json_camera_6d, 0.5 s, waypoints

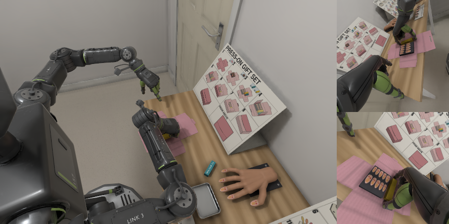R 2 103 863, 1 64 77, 91 -33 27, 55, tips 15 -1 124, 14 95 125, 6 43 72, -10 41 62, -21 40 57. L -84 -83 947, 10 67 73, -81 -37 45, 63, tips 15 6 125, 15 -100 126, 6 -44 74, -10 -40 66, -22 -39 59. Base. Camera 1548, -2 -64 -77
{"right": {"position": [0.002, 0.103, 0.863], "rotation": [-0.425, -0.696, 0.579, 0.905, -0.332, 0.265], "gripper": 0.055, "thumb": [0.015, -0.001, 0.124], "index": [0.014, 0.095, 0.125], "middle": [0.006, 0.043, 0.072], "ring": [-0.010, 0.041, 0.062], "little": [-0.021, 0.040, 0.057]}, "left": {"position": [-0.084, -0.083, 0.947], "rotation": [-0.572, 0.640, -0.513, -0.815, -0.370, 0.447], "gripper": 0.063, "thumb": [0.015, 0.006, 0.125], "index": [0.015, -0.100, 0.126], "middle": [0.006, -0.044, 0.074], "ring": [-0.010, -0.040, 0.066], "little": [-0.022, -0.039, 0.059]}, "base": [0.000, 0.000, 0.000]}

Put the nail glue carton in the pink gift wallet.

{"right": {"position": [0.007, 0.083, 0.834], "rotation": [-0.436, -0.688, 0.580, 0.900, -0.345, 0.268], "gripper": 0.055, "thumb": [0.015, -0.001, 0.124], "index": [0.015, 0.095, 0.125], "middle": [0.006, 0.043, 0.074], "ring": [-0.010, 0.041, 0.065], "little": [-0.021, 0.039, 0.059]}, "left": {"position": [-0.084, -0.083, 0.947], "rotation": [-0.572, 0.640, -0.514, -0.815, -0.370, 0.447], "gripper": 0.063, "thumb": [0.016, 0.006, 0.125], "index": [0.015, -0.099, 0.126], "middle": [0.006, -0.044, 0.074], "ring": [-0.010, -0.040, 0.065], "little": [-0.021, -0.039, 0.060]}, "base": [0.000, 0.000, 0.000]}
